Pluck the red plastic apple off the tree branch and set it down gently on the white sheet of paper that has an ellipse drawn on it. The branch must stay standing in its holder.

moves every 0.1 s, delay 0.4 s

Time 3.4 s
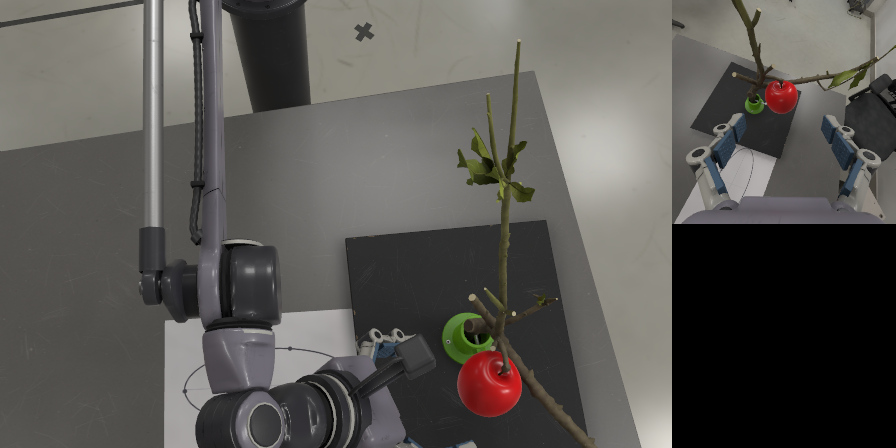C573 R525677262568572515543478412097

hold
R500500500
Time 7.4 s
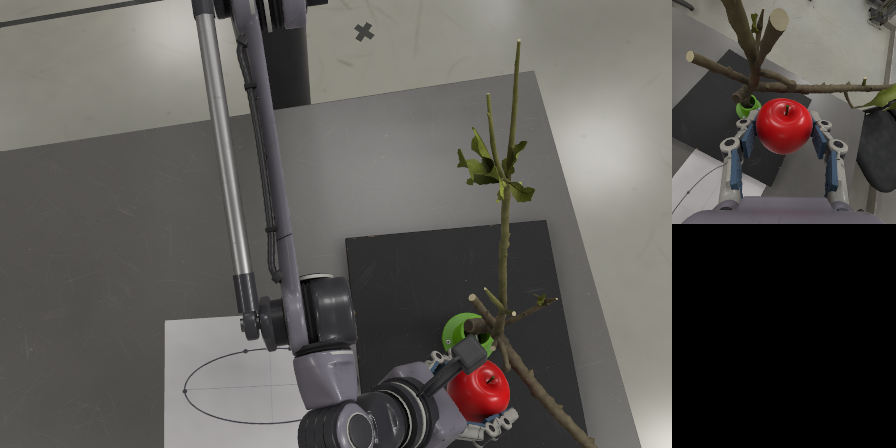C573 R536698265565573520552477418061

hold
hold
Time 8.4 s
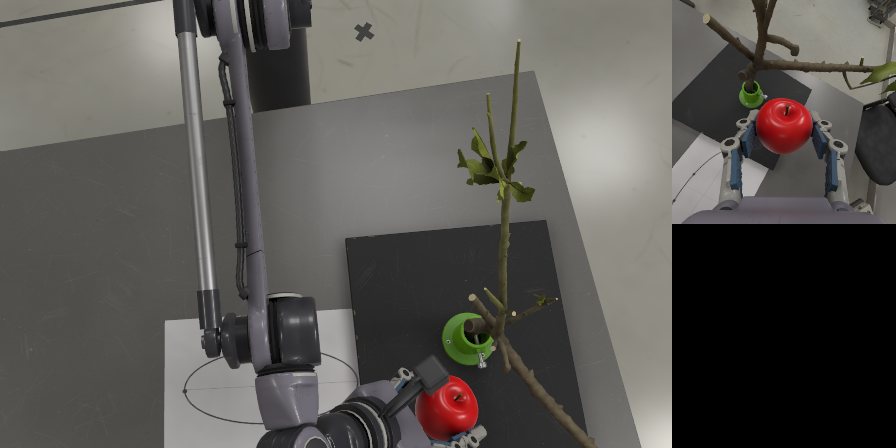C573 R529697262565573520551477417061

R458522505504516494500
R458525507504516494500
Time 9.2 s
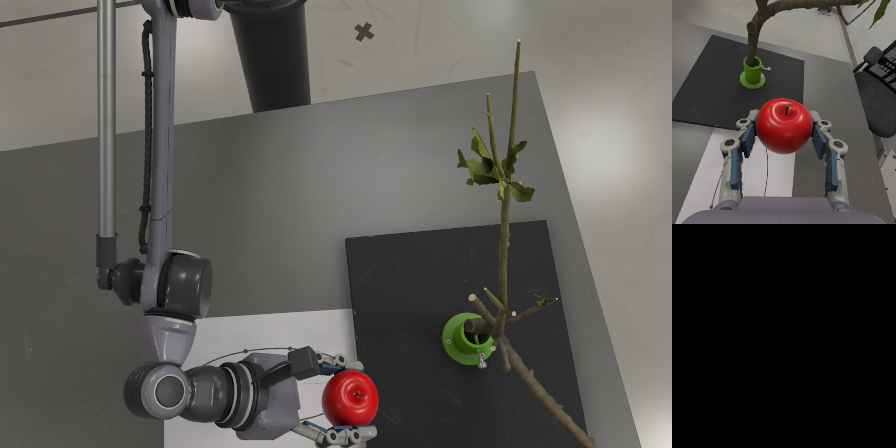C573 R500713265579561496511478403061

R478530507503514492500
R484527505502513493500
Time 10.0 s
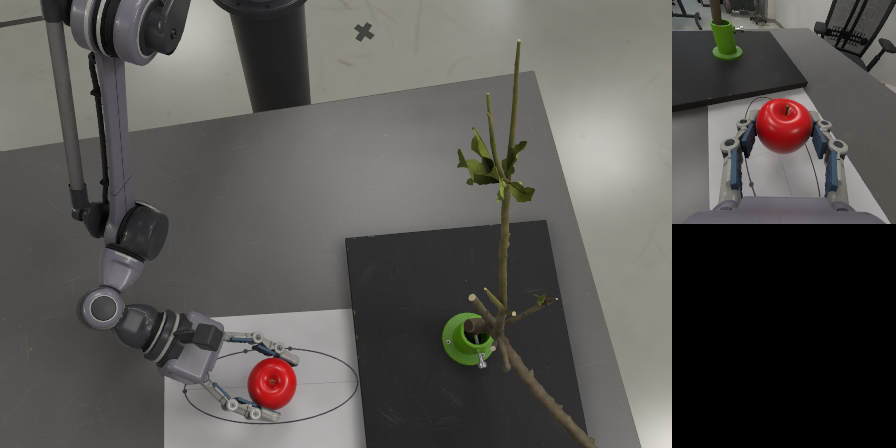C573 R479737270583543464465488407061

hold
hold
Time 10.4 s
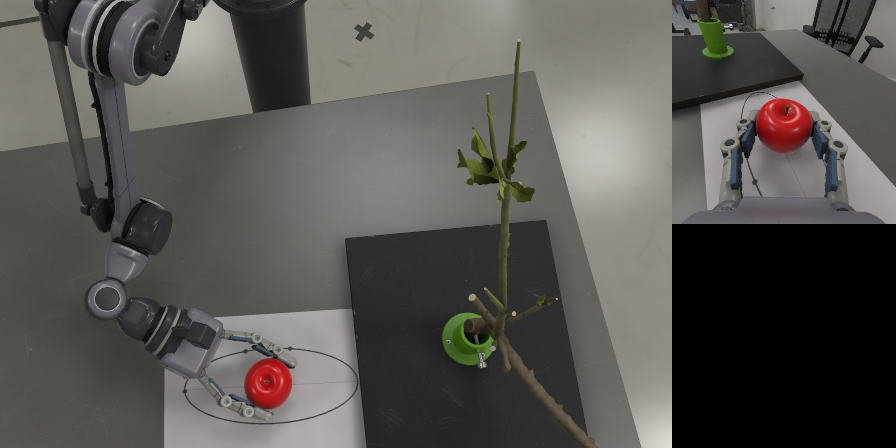C573 R478741271582539459459491409061

R500507500
R500507500
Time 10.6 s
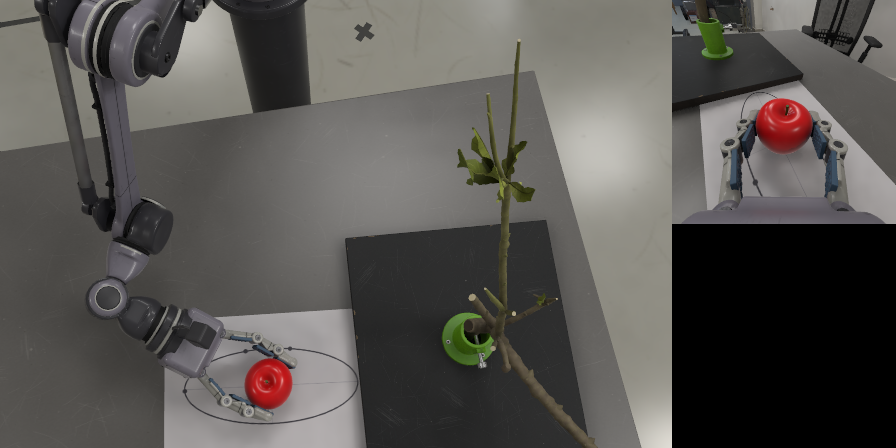C573 R478741271583539459459491409061

R500505500
R500503500
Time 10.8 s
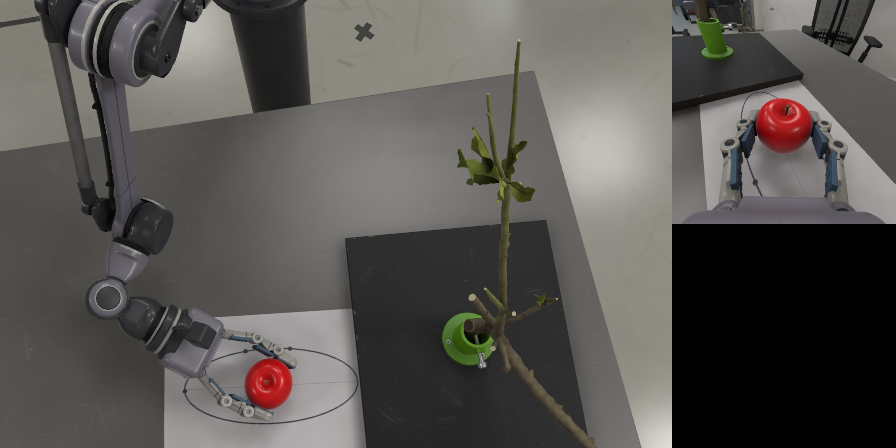C573 R478742271583539459459491409061

hold
hold
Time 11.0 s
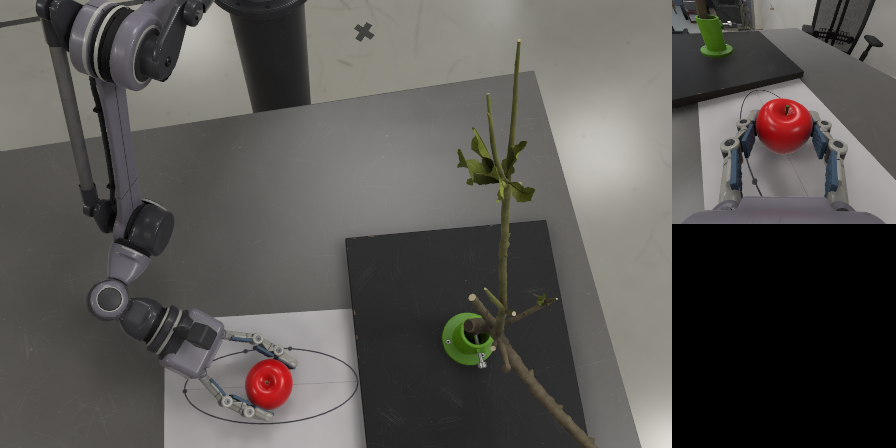C573 R478743271583539459459491409061

R499502500500500501508
R499501500500500501515
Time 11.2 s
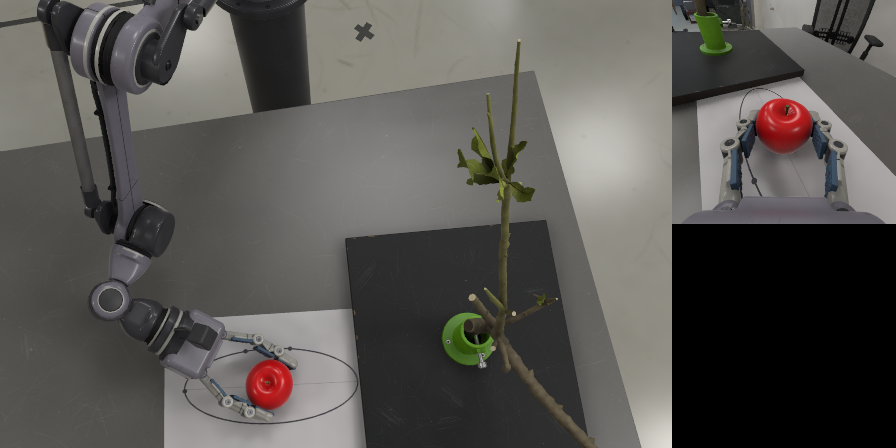C573 R479744271583538459459491409061

R500500499501500500504
hold
R500500500500500500496
R500500501500500500530
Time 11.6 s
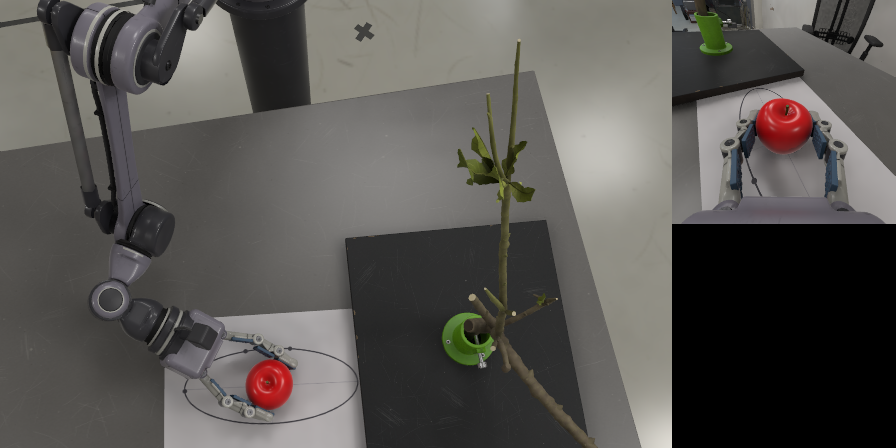C573 R478744271582539459459490409065

hold
R500500500
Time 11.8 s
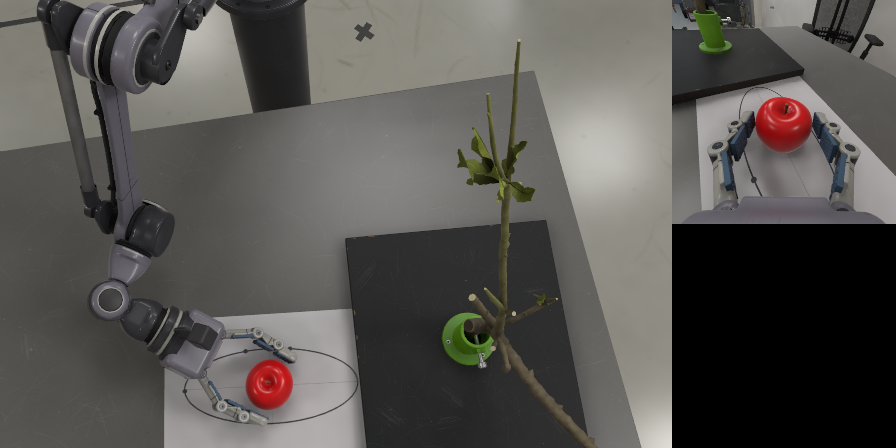C573 R478744270583539459459491409071

hold
R499499500500500500511
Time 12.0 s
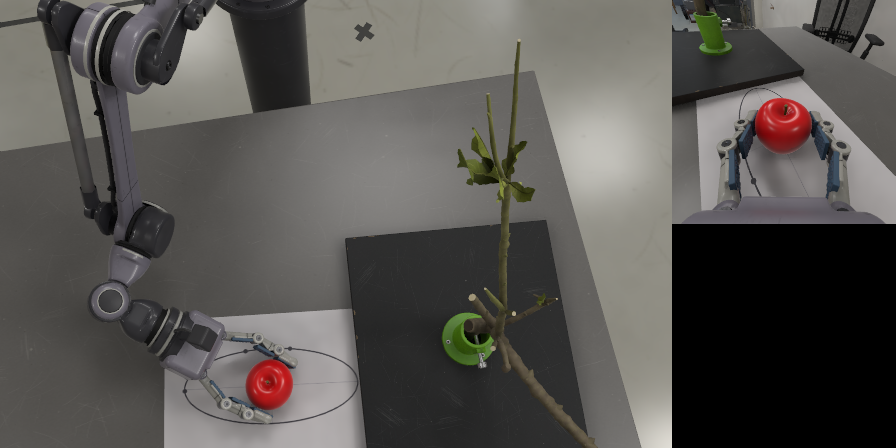C573 R478744270583539459459491409071

R498497501
R496493502
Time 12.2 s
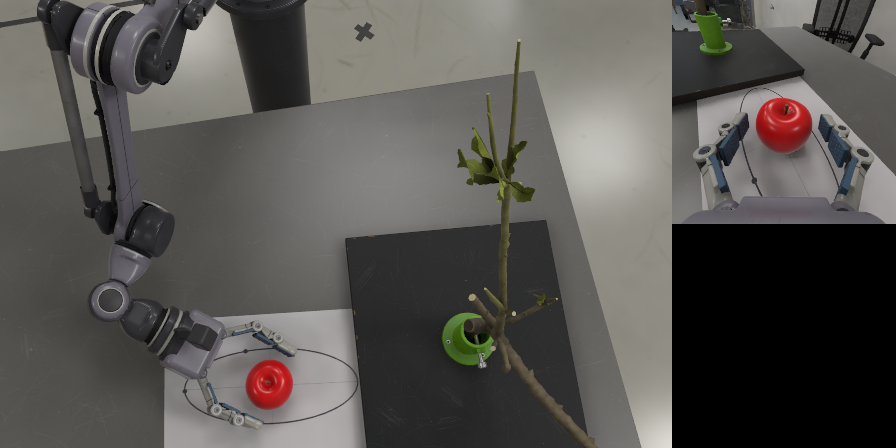C573 R478744271583539459459491409095

R492486504
R489479506
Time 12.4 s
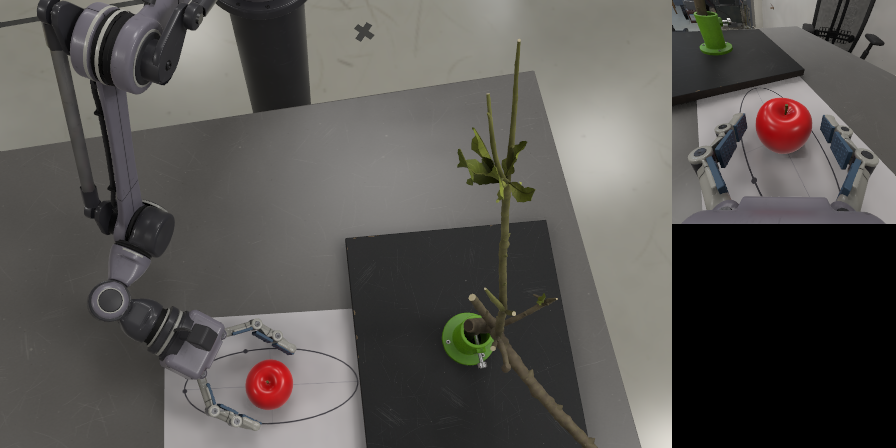C573 R478744271583539459459491409098

R487473507
R486469507
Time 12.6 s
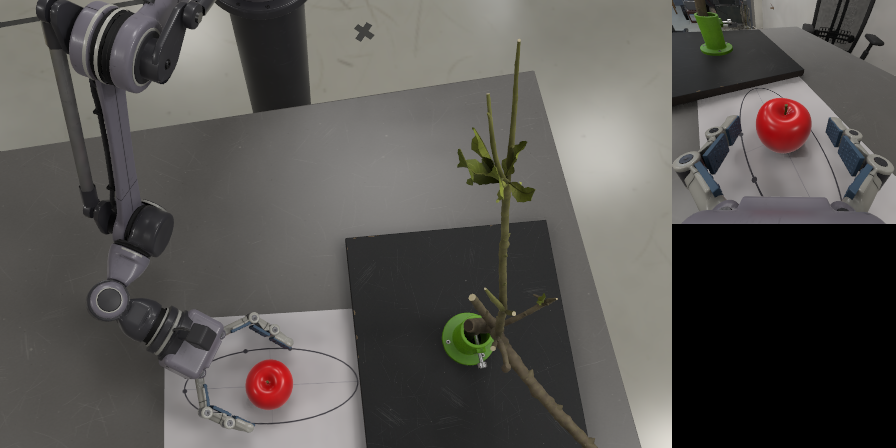C573 R478743271583539459459491409106

R487468506
R487468505
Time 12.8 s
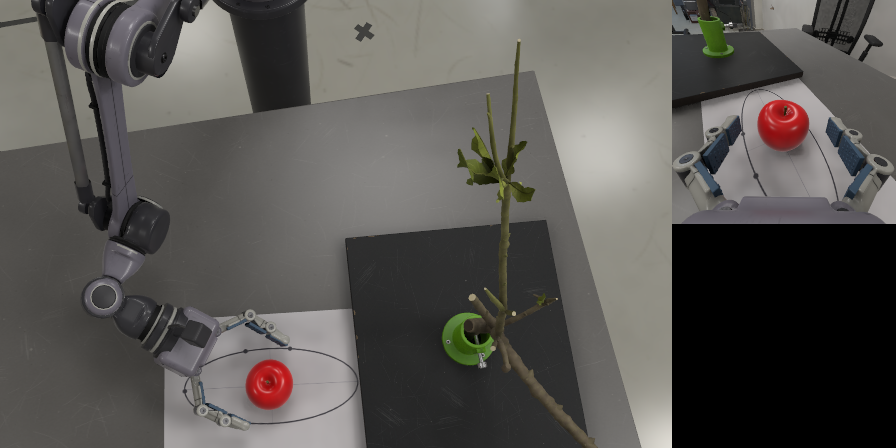C573 R476739272582539459459491409106

R488471504
R491475504
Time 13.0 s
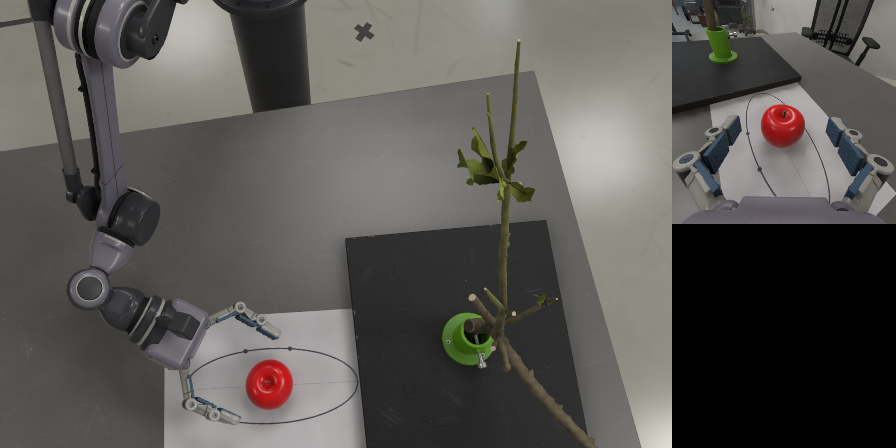C573 R473733274582539459459491409106

R494482503
R496489501
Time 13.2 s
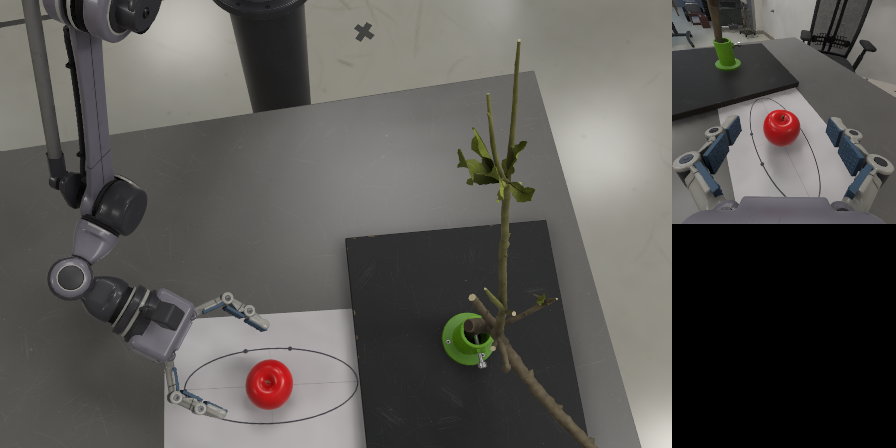C573 R470726275582539459459491409106

hold
R500499500
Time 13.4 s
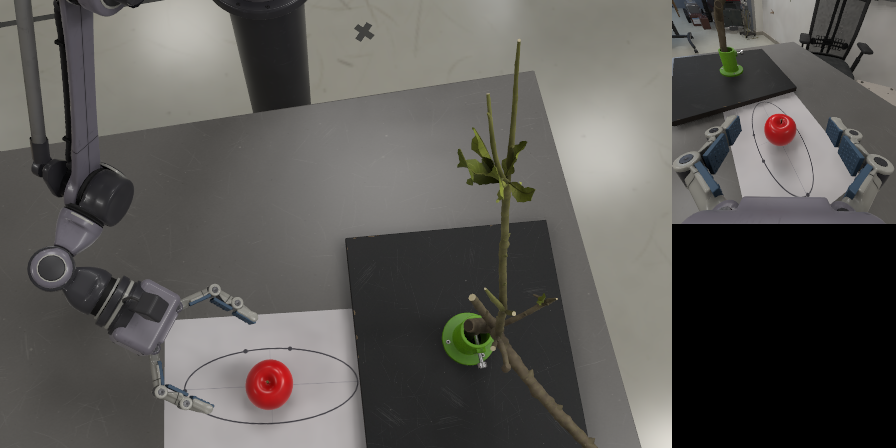C573 R467719276582539459459491409106

hold
hold
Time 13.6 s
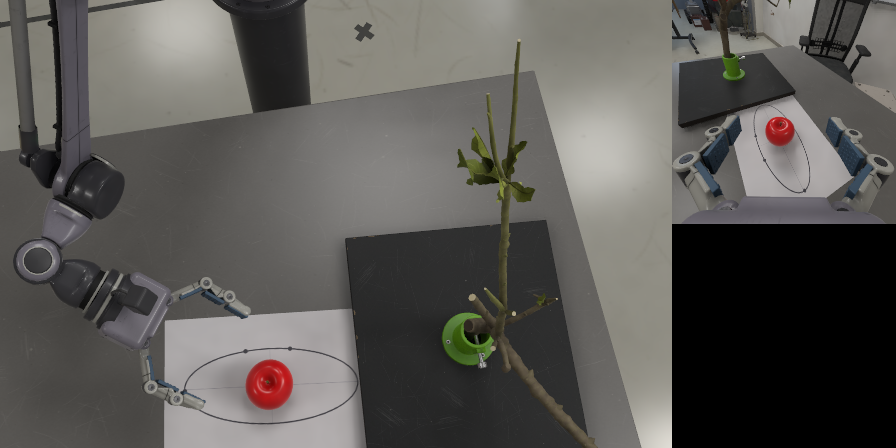C573 R466716277582539459459491409106

hold
hold
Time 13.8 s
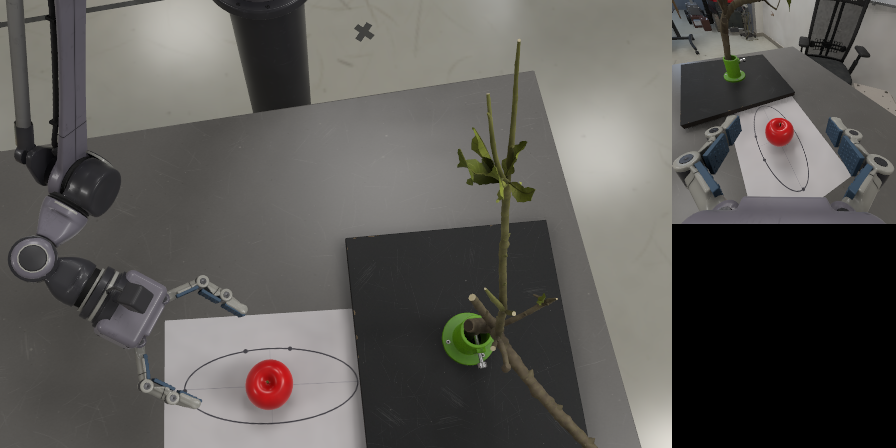C573 R466715277582539459459491409106

hold
hold
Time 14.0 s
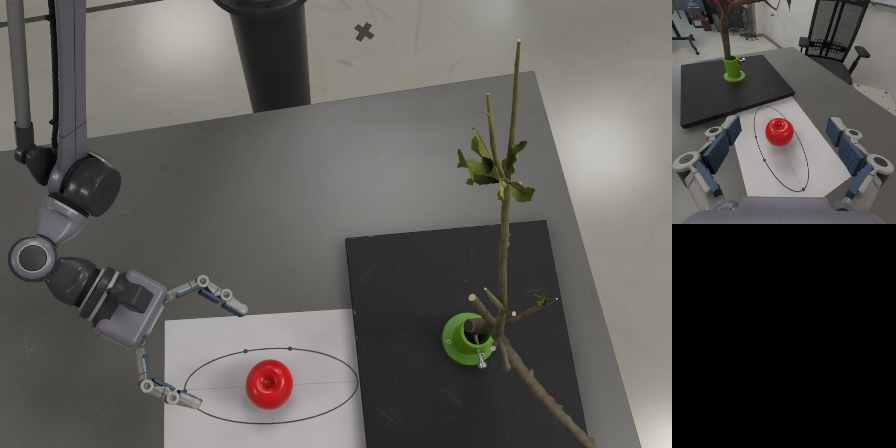C573 R466715277583539459459491409106

hold
hold
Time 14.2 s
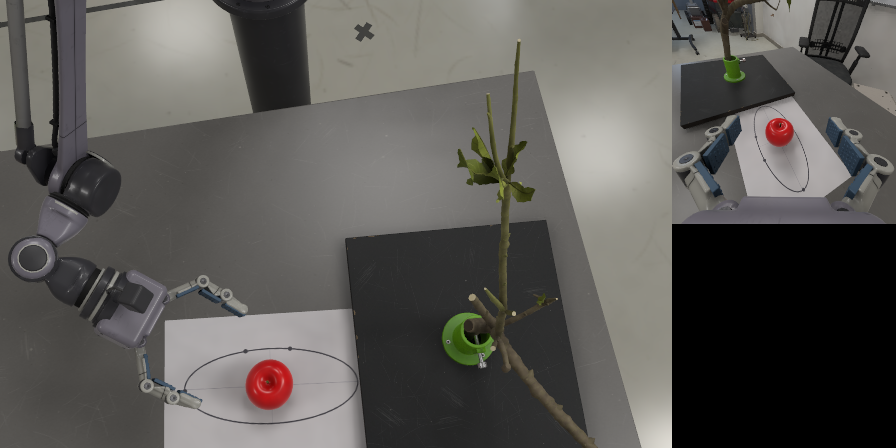C573 R466715277583539459459491409106

hold
hold
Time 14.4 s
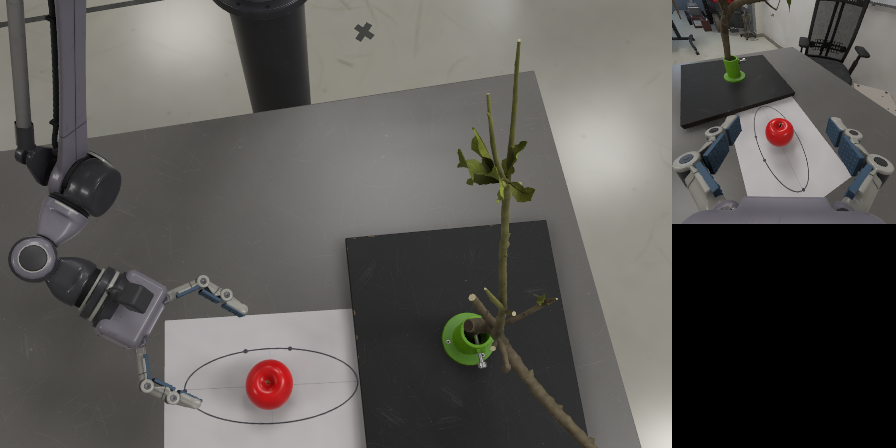C573 R466715277583539459459491409106

hold
hold
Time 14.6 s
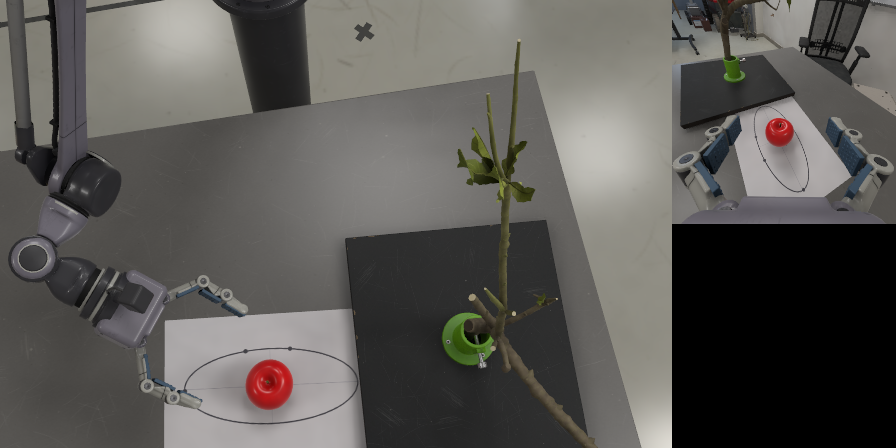C573 R466715277583539459459491409106

done
